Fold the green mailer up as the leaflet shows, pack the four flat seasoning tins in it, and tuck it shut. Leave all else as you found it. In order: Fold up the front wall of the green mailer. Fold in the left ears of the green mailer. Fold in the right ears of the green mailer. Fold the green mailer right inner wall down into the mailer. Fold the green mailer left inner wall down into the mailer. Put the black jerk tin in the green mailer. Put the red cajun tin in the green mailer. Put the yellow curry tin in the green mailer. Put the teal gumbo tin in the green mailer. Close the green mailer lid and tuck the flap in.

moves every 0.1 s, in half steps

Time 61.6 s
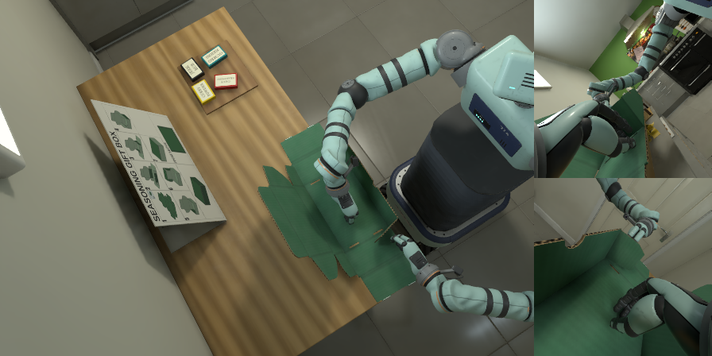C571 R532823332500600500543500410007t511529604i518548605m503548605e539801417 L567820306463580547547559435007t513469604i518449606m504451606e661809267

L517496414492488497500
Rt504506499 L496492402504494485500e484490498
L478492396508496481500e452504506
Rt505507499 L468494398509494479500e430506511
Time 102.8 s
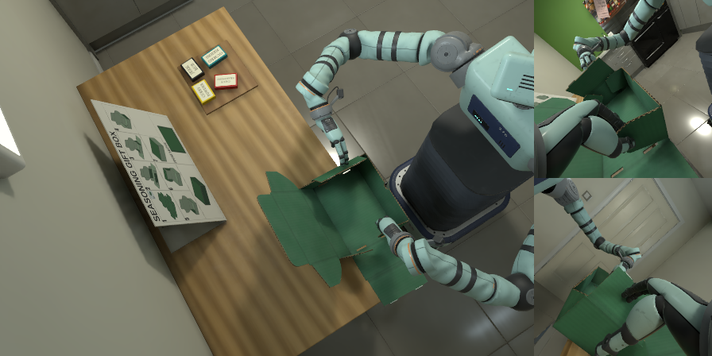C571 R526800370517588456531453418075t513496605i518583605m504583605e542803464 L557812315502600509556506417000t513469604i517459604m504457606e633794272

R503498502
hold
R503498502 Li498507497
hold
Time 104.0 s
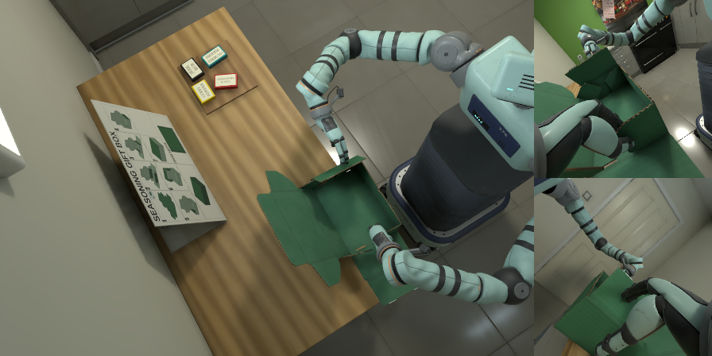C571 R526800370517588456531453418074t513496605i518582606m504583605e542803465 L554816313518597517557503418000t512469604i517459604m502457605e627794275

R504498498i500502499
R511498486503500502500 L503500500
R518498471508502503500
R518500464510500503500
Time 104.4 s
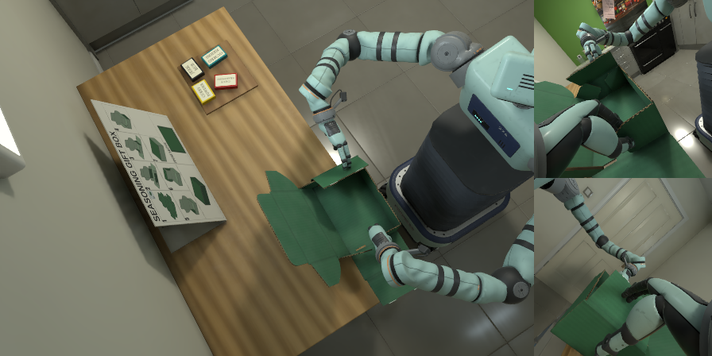C571 R528800367516590459531456416074t513496605i518583605m504583605e541802463 L554816313519597517556503418000t512469604i517459604m502457605e626794276

R516504464513496506500
R513510467517492508500i500501500m500501500
R509512472521492509500i500499501
R506508482515496507500
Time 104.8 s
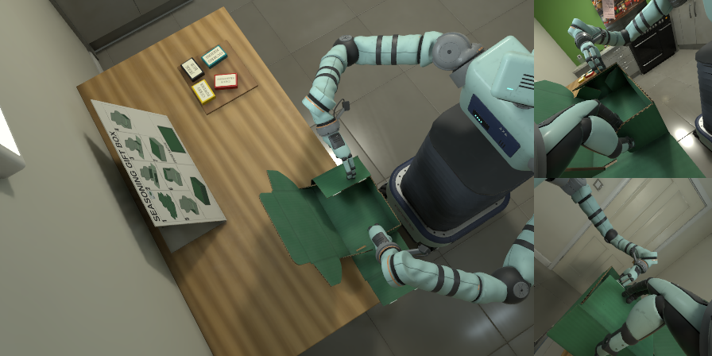C571 R530802361514594470537467413074t513496605i518584605m504581605e537798455 L554816313519597517556503418000t512469604i517459604m502457605e626794276

Rm499503501
Rm499504501
Rm499505501
hold
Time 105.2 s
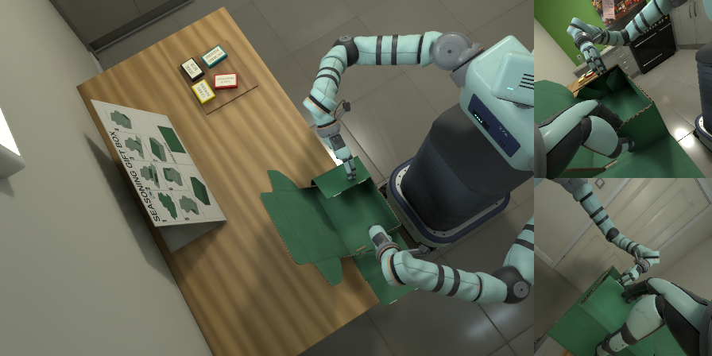C571 R530802360512595472538469413073t513496605i518583606m504581605e537797454 L554816313518597517556503418000t512469604i517459604m502457606e626794276

Rm499506501
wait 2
Rm500505500
Lt502491497i500505498m501505497
Lt500499500i500501500m500501500
Lt500501500i500499500m500499500
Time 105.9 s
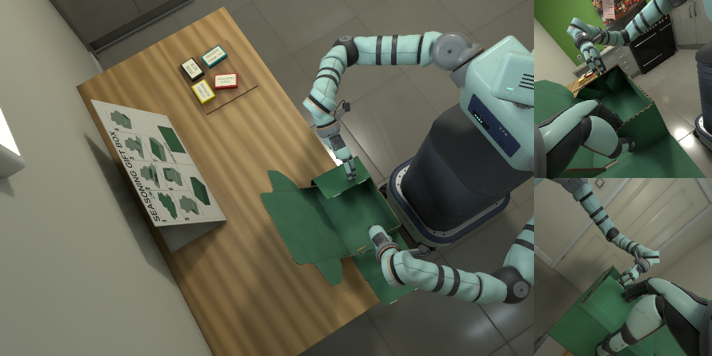C571 R530802360512595472538469413075t513496605i518583606m504583605e537797454 L554816313518597517556503418000t512469604i517459604m502457606e626794276

Lt500501500i500498500m500498500
L503500500t500501500i500497500m500497500
Lt500502500i500497500m500497500
Rm499500500 Lt501508500i500490501m500489500
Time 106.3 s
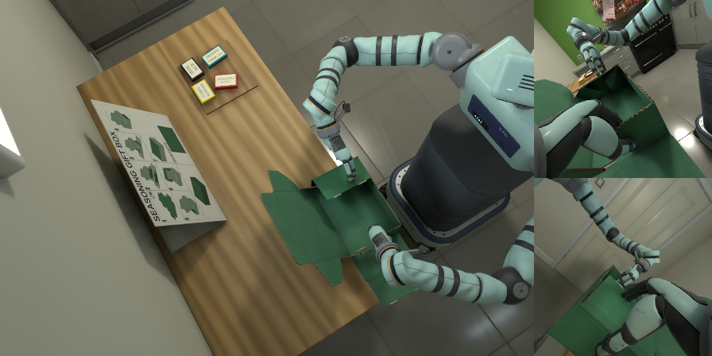C571 R530803360512595472538470412076t513496605i518583606m503587605e537797454 L554817312518597517557503418004t512471604i517456604m502454606e627794276

Lt501513500i500485501m500485500
Rm500499500 Lt501517500i500480501m501482500
R503498500m500498500 Lt500519500i501480500m501482499
Rm500497500 Lt500519500i501480500m501482499
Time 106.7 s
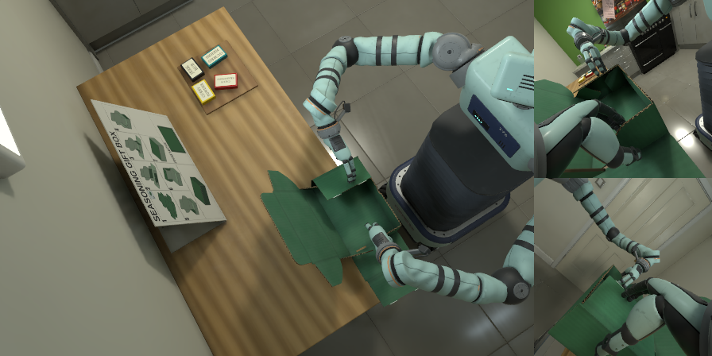C571 R530803360512595473538470412076t513496605i518583606m503586605e537797454 L554817312518597517557503418040t513488605i517436606m503435606e627794276

Lt500519500i501481500m501482500
Rm500496501 Lt500517499i500485500m501482500
Li500489499m500487500
Li500493499
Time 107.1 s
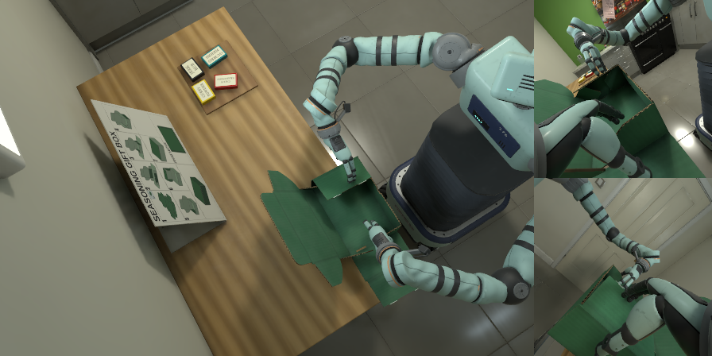C571 R530803360512595472538470412076t513496605i518583606m503585605e537797454 L554817312518597517557503418081t513509604i518414605m503413606e627794276

Rm500496500
Rm501495500 Lm500499500
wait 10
Rm500497501
hold
hold
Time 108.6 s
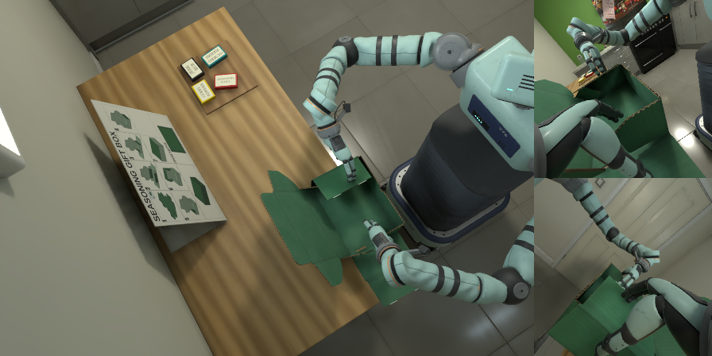C571 R530803360512595472538470412074t513496605i518583606m503583605e537797454 L554817312518597517557503418081t512510603i518412605m503411605e627794276

hold
hold
Rm500497500
hold
hold
hold
hold
hold
Rm500498500
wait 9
Rm500498501
hold
L502482501
L500454500
Rm500499500 L496430502499496502500
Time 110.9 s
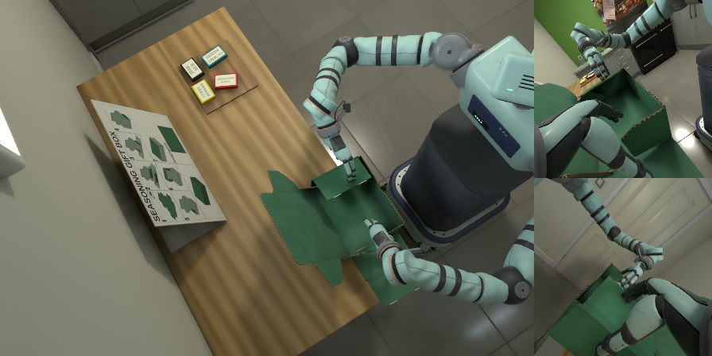C571 R530803360512595472538470412074t513496605i518583606m504583606e537797454 L553810312518597516557503418081t512510603i518412605m503411605e626791276

L488420506497492510500
L480422512494486518500
L474428517491480524500
L469432516493476525500
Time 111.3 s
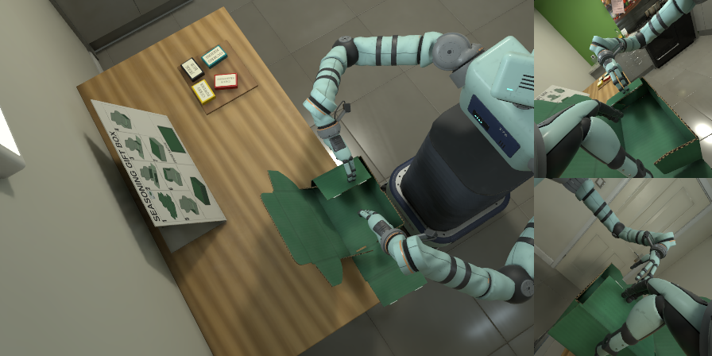C571 R530803360512595472538470412075t513496605i518583606m503583605e537797454 L547794315502599513566508425081t512510603i518412605m503411605e625783276

L469434511496472525500
L468436505498470522500
L470438499499468517500
L471442495502466514500
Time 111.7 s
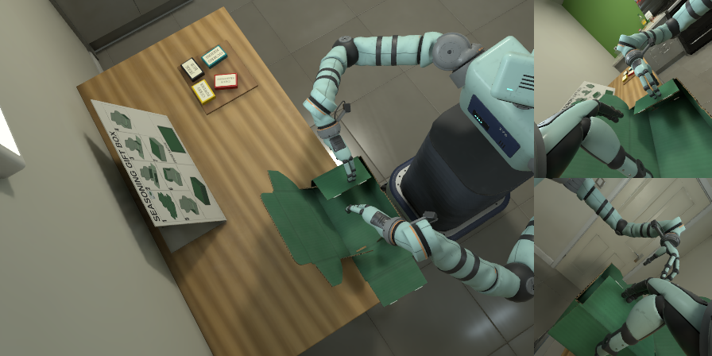C571 R530803360512595472538470412075t513496605i518583606m504583605e537797454 L539781316486598510580517442081t512510603i518412605m503411605e624777276

L471444492504464514500
L473446489504464514500
L473446489504466511500
L470448486504466511500
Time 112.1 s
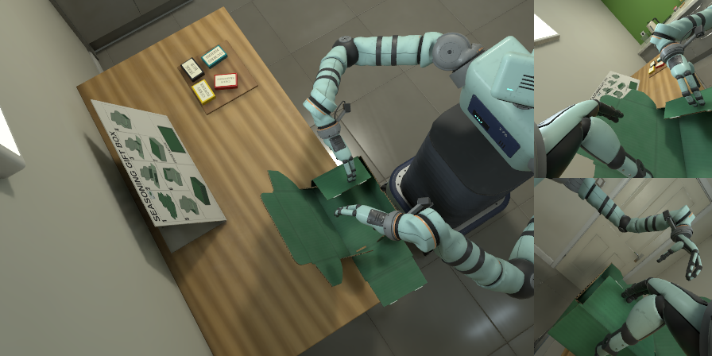C571 R530803360512595473538470412075t513496605i518583606m503583605e537797454 L533771314476597508590525463081t512510603i518412605m503411605e623770277

L466454486504464511500
L458460482503464512500
L450468476501464511500
L438480469500464510500
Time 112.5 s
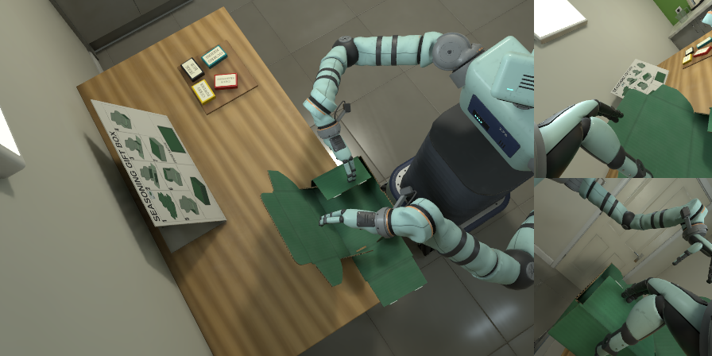C571 R530803360512595473538470412075t513496605i518583606m503583605e537797454 L521761308466594502594534493081t512510603i518412605m503411605e619764282

L426496462500464510500
L417506457500462510500
L411510455498462509500
L421518458497466508500
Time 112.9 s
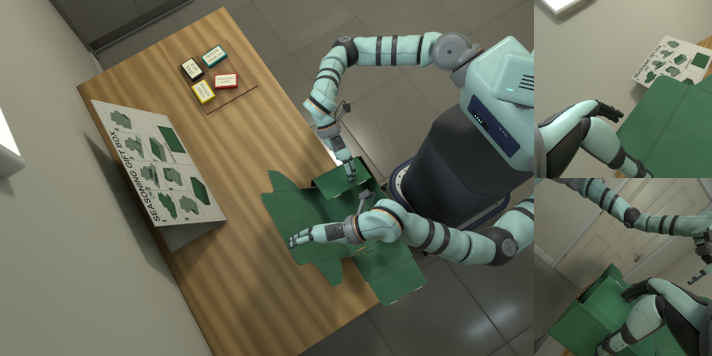C571 R530803360512595473538470412075t513496605i518583606m504583605e537797454 L502763299462592493590539518081t513511603i518412605m503411605e608761295

L439526467497470508500
L463534479497478508500
Rm499498500 L489538491
L510530503
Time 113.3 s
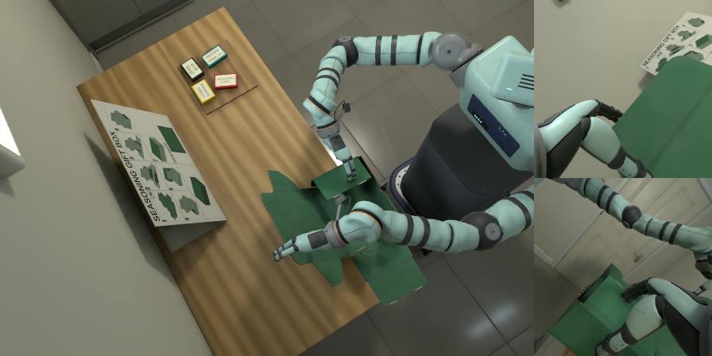C571 R530803360512595472538470412075t513496605i518583606m503583605e537797454 L494770295460591487586542529081t513511603i518412605m503411605e603763303

L530506511
L543486516499504502500
L552476521499506504500
L558472523499508504500
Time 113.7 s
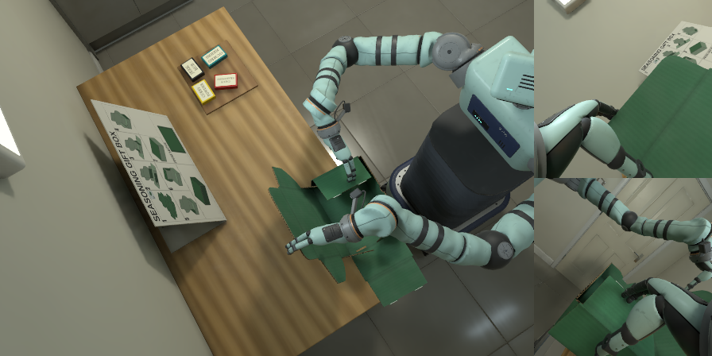C571 R530803360512595472538470412074t513496605i518583606m503583605e537797454 L503767299457589487585545526081t513511603i518410604m503411605e608766293

L561470525499508504500
L565472528499508504500
L570476530500508503500e538496461
Rm501499501 L575478531499508502500e537492466
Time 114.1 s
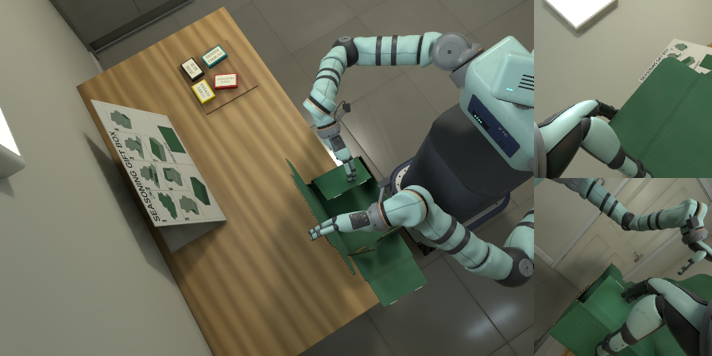C571 R530803360512595472538470412074t513496605i518583606m503583605e537797454 L516762305453587488585549521081t513511603i518411604m503411605e617765283

L574482533500506500500e536492470
L570484534
L562488534501502498500
L556490532
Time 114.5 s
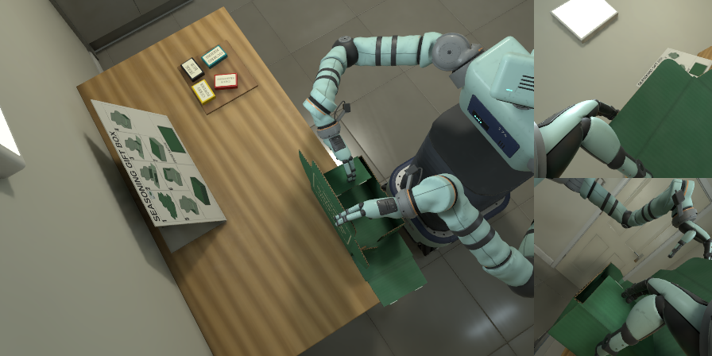C571 R530803360512595473538470412074t513496605i518583606m504582606e537797454 L532759313451587489585550519081t513511603i518412605m503411605e625763278

L550494527
Rm500500499 L538496520
hold
Rm500501500 L506498502
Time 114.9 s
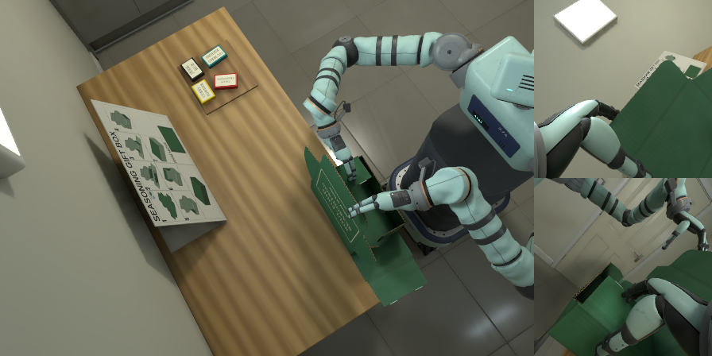C571 R530803360512595473538470412074t513496605i518583606m504582605e537797454 L538759316452587490585550519081t513511603i518412605m503411605e628762276

Rm500501500
Li500498499
L503496500
R504504495506498502500m499501500
R505520484519494508500
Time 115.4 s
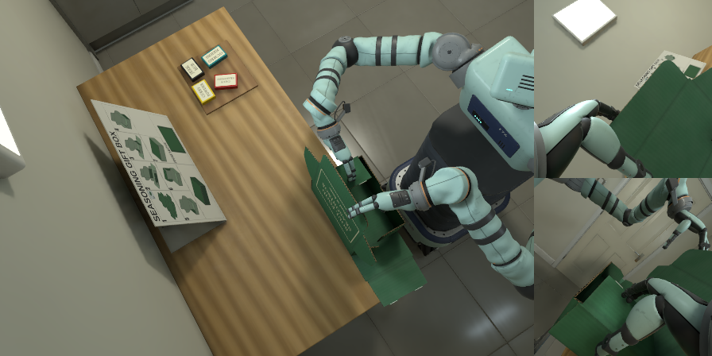C571 R530803360512596474538472412074t513496605i518583606m504582605e537797453 L538759316452587490585549519081t512511603i518413605m503411605e628761276

R506534479529494512500 Li500497499
R504542488529498515500
R501544506524500514500m500501501 Li500497499
R495544519518500509500 Li500499500
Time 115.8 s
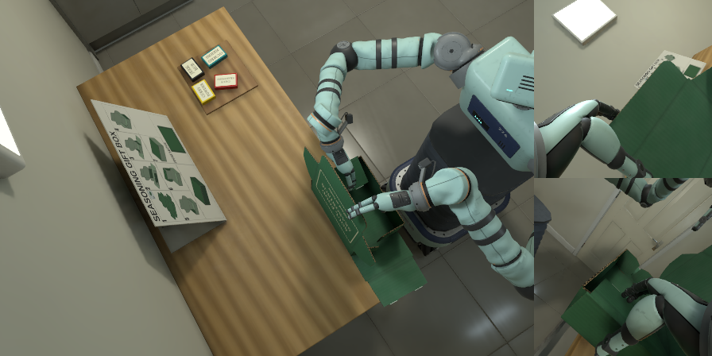C571 R530813358503600494542494410075t513496605i518583606m503584605e535794447 L538759316452587490585549519081t512511603i518410604m503411605e627761276

R494534521512500504500 Li500501500
R499516512506500502500i500499500m501499500
hold
Rm501498500
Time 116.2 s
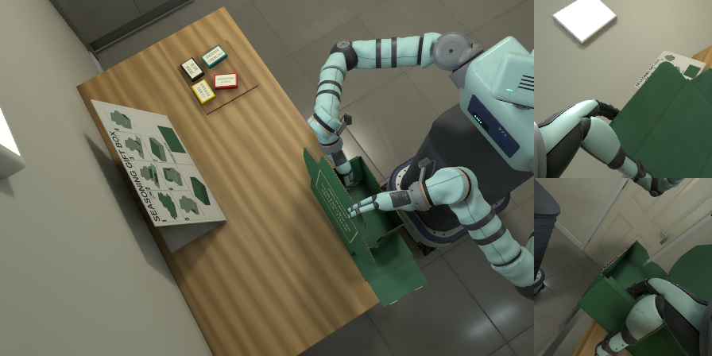C571 R529818361501600500542499409076t513496605i518584605m503584605e535795448 L538759316452587490585549519081t512511603i518411604m503411605e628761276

hold
Rm500498500
hold
Rt500501500m500499500
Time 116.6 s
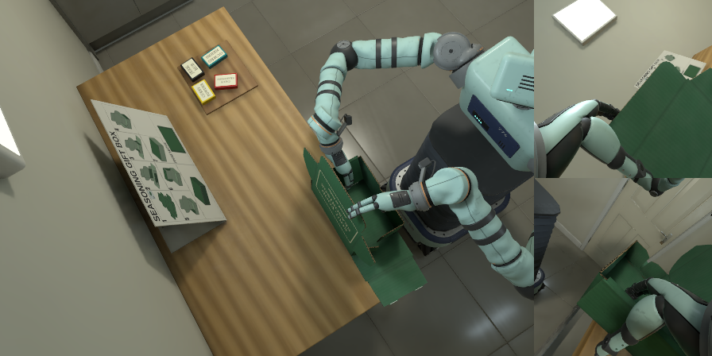C571 R529818361501600500542499409075t513496605i518583605m504584605e535795448 L538759316452587490585549519081t512511603i518411604m503411605e628761276

R502500497499508504500t500504500m500501500
R502502491497516508500
R502500494
R504498498499504502500t500503499
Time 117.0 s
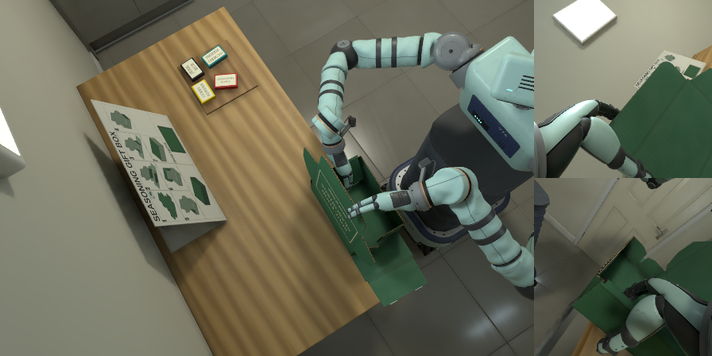C571 R529818360498600498536499407072t513499605i518583605m504585605e536795449 L538759316452587490585549519081t512511603i518411604m503411605e628761276

R503498500
Rt500503500
Rt500506500
Rt500506500
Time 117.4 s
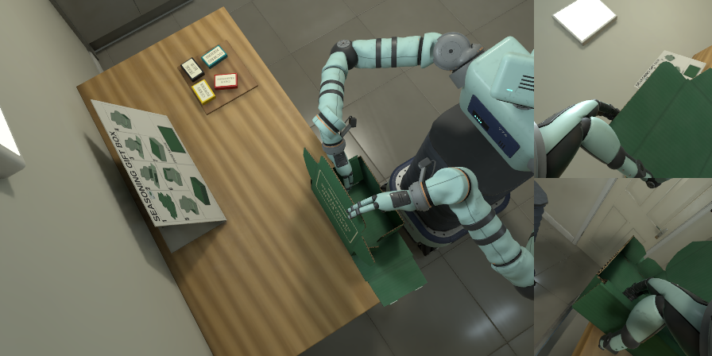C571 R529818359498600498535499406067t513504605i518583605m504585605e536795449 L538759316452587490585549519081t512511603i518411604m503411605e628761276

hold
Rt500505500
Rt500505500
Rt500505500
R502502501502500501500t500504500
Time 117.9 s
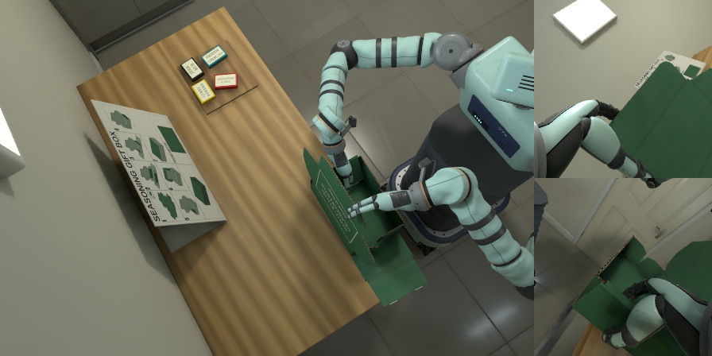C571 R529818359498600498535499406060t513511604i518583605m504585605e536795449 L538759316452587490585549519081t512511603i518411604m503411605e628761276

R500508503503500502500t500503500
R500508503506500502500t500503500
R502506501t500498500
R502504501503500502500t500512498i500489501m500494500
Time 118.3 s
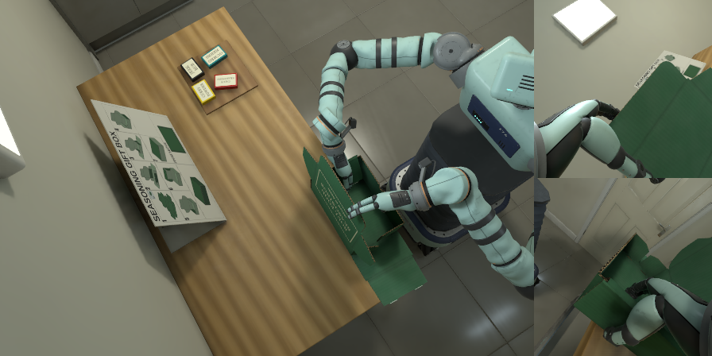C571 R529820360497600501535502406058t513513604i518584605m504585605e536795448 L538759316452587490585549519081t512511603i518411604m503411605e628761276

R502502501502500501500t502528492i499477501m500488500
Rt504540483i499468499m500483499
Rt504533485
Rt503526487i500472490m500482496
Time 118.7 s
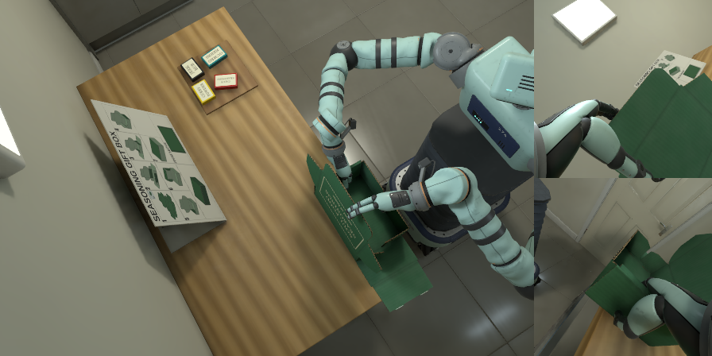C571 R529821360497600502535503406016t515538598i517564607m504570604e536795448 L538759316452587490585549519081t512511603i518411604m503411605e627761276

R504496501t502522490i500472489m500484497
Rt502524488i500472488m500486497
Rt503522488i499479491m500492499
Rt503524486i498478491m500492498
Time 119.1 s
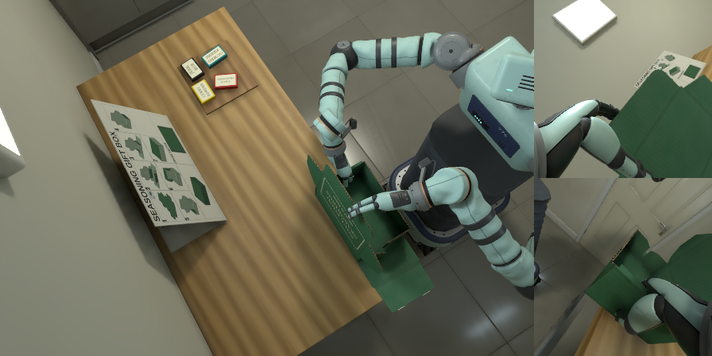C571 R529821360496600502535503406004t514541599i520556604m504559603e536795448 L538759316452587490585549519081t512511603i518411604m503411605e628761276

R503500500m500491498
R501504498t504525485i498477490m500490497
R500506500
R502508501
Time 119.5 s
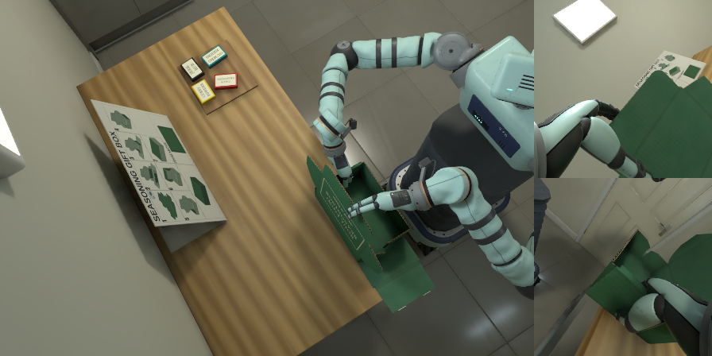C571 R529821360496600501536502407004t513542600i515557604m503560604e536796448 L538759316452587490585549519081t512511603i518411604m503411605e628761276

R499510502500500500500
R496512502498500499500i502475489m501489496
R496514505497502498500
R496516505
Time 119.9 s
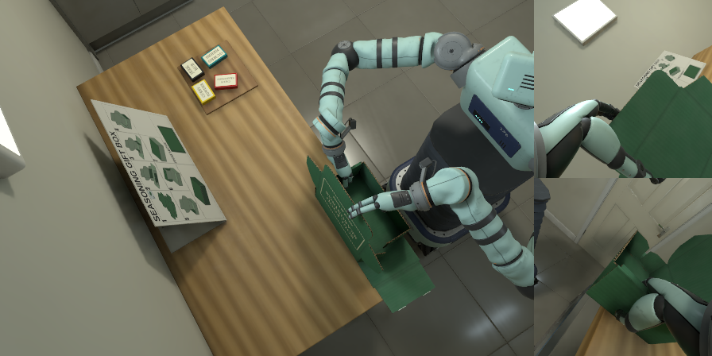C571 R529821360497600499535500406003t513542601i521556604m504559603e536797449 L538759316452587490585549519081t512511603i518411604m503411605e627762276

R499516504500500500500t506528480i496478491m500489497
R501516506
Li500501500
hold
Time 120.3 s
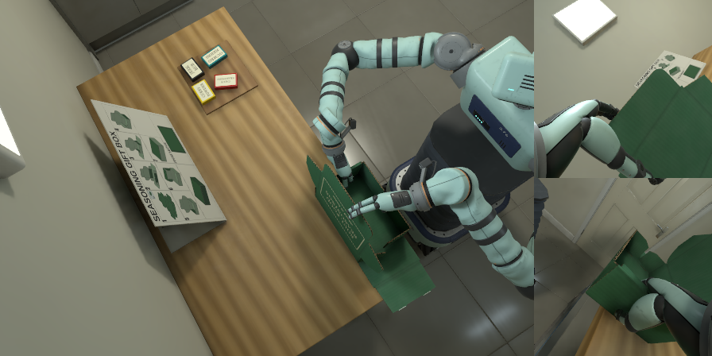C571 R529821360497600498535499406003t513542601i524555604m504559604e536797450 L538759316452587490585549519081t512511603i518411604m503411605e627762276

hold
Li500502501
hold
Li500501501
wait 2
Li500501500
hold
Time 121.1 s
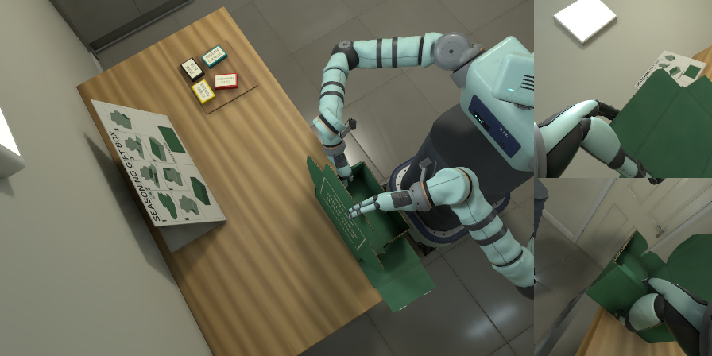C571 R529821360497600498535499406003t513542601i524555604m504559604e536797450 L538759316452587490585549519081t512511603i518412604m503411605e627762276

R500516503t504523485i493484494m500492498 L491498493t500490502i500499500m500505500
R504514498t503517491i493488496m500494499 L476496476i500499500m500511500
R505512497t502511495i494492498m500497500 L467494464t500492501m500512500
Rt502508497i497494499m500498500 L463494456t500496500m500505500
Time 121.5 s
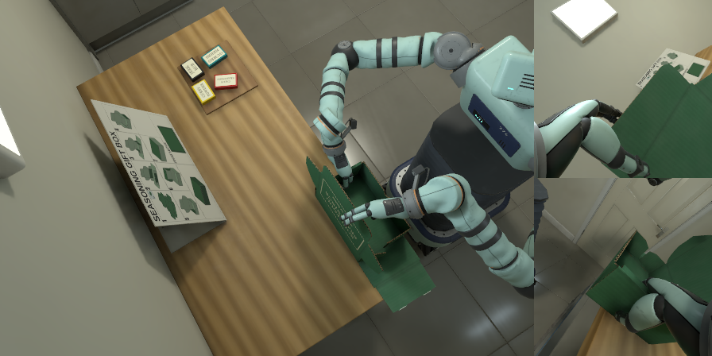C571 R530822360497600498535499406004t511540601i519556604m504559604e536797449 L533758310452587490585549518073t513501605i518411604m503421605e626763276

Rt503506498i498496499m500499500 L473476461t500497500m500504500
Rt503505498i499497499m499500500 L485444478t500499500m501500500
Rt502505498i500499499m499501500 L502436501500506500500t500497500i500503501m500502500
Rt502505498i499500500 L525456527499518494500t500499500i500502501
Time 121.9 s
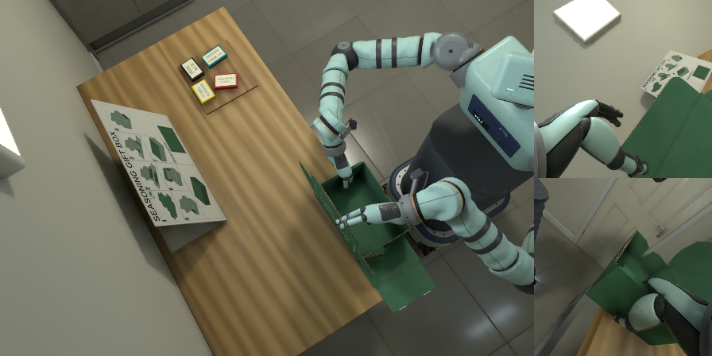C571 R530822359497600498535499406007t512538602i518556604m503559604e536797449 L531748307453588492587548515069t513499605i518412605m504423605e625759279

Rt501504498i500501500 L540484539499526492500t500498500i500507501
L545506546500532490500i500511501
Rt501504499 L543520549501536488500t500497500i500501500m500501500
Ri500499500 L538528553500536487500t500500499i500496499m500500499
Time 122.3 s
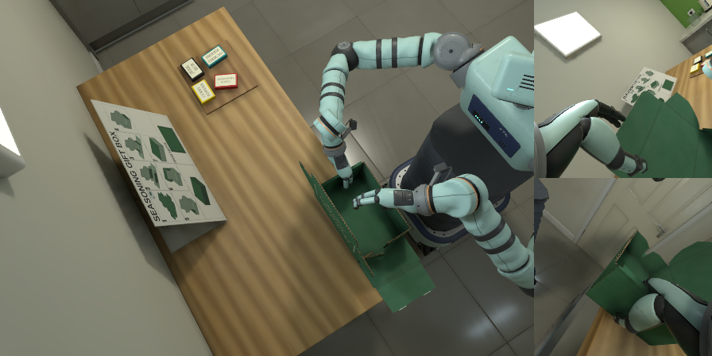C571 R530822359497600498535499406008t512538602i518557604m503560604e536797449 L540750318459591502591541493063t513497605i518419606m503424605e628759276

R500508500 L526538551498534486500i500499499m500500499
L512554550497534485500t500501500m500499500
L493570548498534483500i500503499
L473578545496530482500i500503499
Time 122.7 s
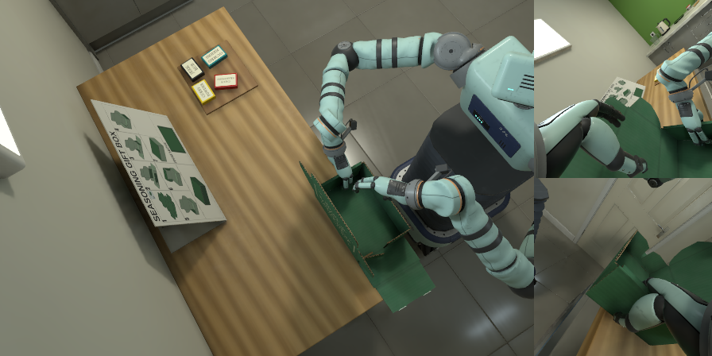C571 R530822359497600498535500406008t512538603i518557605m503560604e536797449 L541764329471595509590530469064t513498604i518420605m503423605e625765277

L462584541494528482500t500499500i500499500
Rt500505498 L461588540492526484500t500501500i500503500m500501500
L460588537494526485500t500501500
L462590536494526485500t500501500
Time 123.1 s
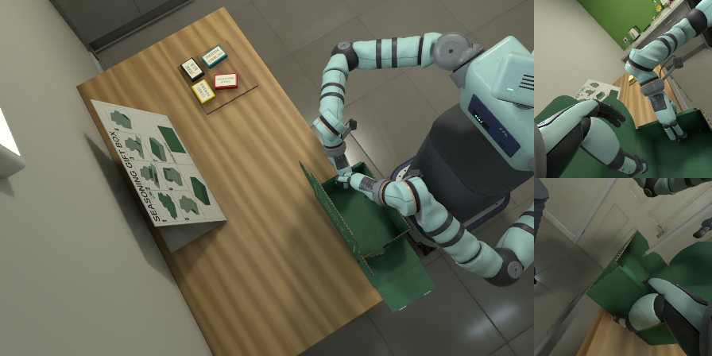C571 R530822359497600498535500406008t512538603i518557605m503560604e536797449 L533784338486599508585516449062t513498605i517423605m503424605e615774284

L465582531494528488500
L469570524493532492500
L475554516495534496500
L484544508498534499500
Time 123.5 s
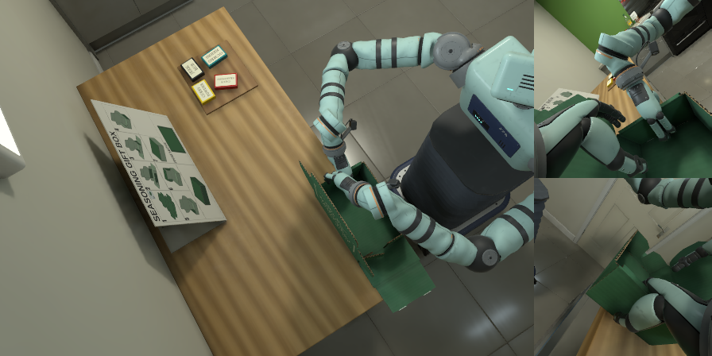C571 R530822359497600499535500406008t511538603i518557605m503560604e536797449 L526799343494600506570509429062t513498605i517424605m503424605e607782294

L490530503500528500500
L496512499
Rt500504498 L500500500
hold
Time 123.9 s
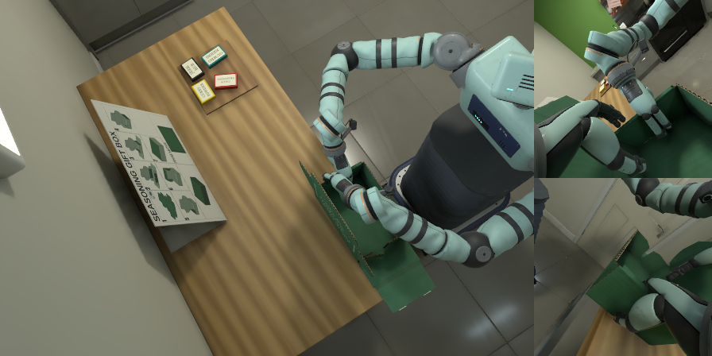C571 R530822359497600499535500406008t511538602i518557605m503560604e536797449 L525802343494600507563509423062t513498605i517424605m503424605e605784297

hold
hold
L503506500
L502514501
L501516498
